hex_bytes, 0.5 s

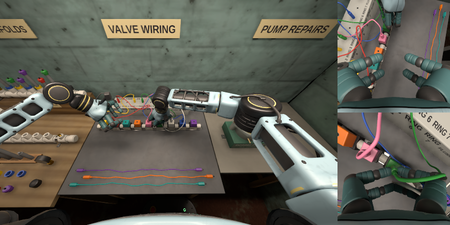R -45 508 382, -9 97 21, 83 -4 55, 5, tips 19 -9 106, 19 12 108, -19 4 106, -19 -4 106. L -213 400 308, 57 81 15, 26 0 -97, 37, tips 19 27 111, 19 -27 111, -19 -26 111, -19 27 111. Base. Head 0 49. Camera 590, 0 75 66, 100 0 0

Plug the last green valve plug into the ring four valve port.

7E980280A8068067E0FFF800800800800800800800800800800800800800800800800800800AB2800800800800800800800800800800800800800800800800800
